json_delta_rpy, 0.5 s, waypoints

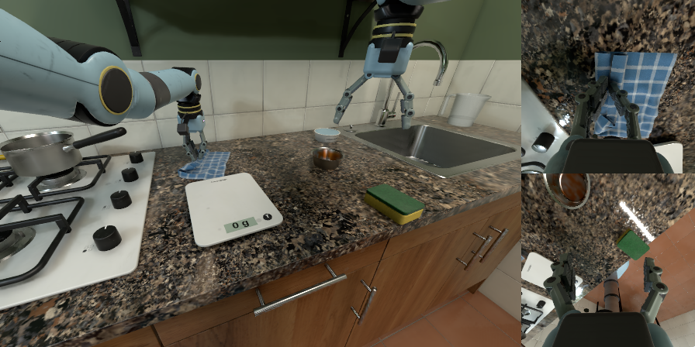R 641 6 170, 0 0 -100, 0 -100 0, 104. L 642 483 11, 8 6 -99, 41 -91 -2, 3. Head 24 29. Camera 155 37 289, 80 36 -48, 41 -91 0

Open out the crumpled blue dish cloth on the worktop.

{"right": {"position": {"x": 0.5, "y": 0.1, "z": -0.2}}, "left": {"position": {"x": 4.3, "y": -10.9, "z": -3.6}, "rotation": {"roll": -0.3, "pitch": -0.2, "yaw": 0.0}, "grip": 0.46}}
